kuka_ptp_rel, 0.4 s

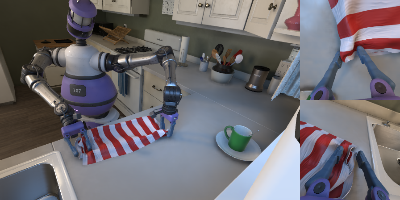R joints 88 -20 -112 45 46 -16 -116, 640 277 937, 62 67 -41, 74 -68 0, 38. L joints -32 113 12 79 114 -74 -51, 442 613 937, 0 0 -100, -71 -71 0, 39. Torso joints 189. Camera 1100 587 1471, -87 -9 -49, -14 99 7

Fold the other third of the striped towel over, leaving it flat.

R: PTP_REL {A1 2.65, A2 2.08, A3 -2.08, A4 1.04, A5 5.65, A6 2.02, A7 -2.63}
R: GRIP(37.5)
L: PTP_REL {A1 -4.98, A2 2.65, A3 3.25, A4 -7.11, A5 3.51, A6 -1.33, A7 -4.47}
L: GRIP(38.4)
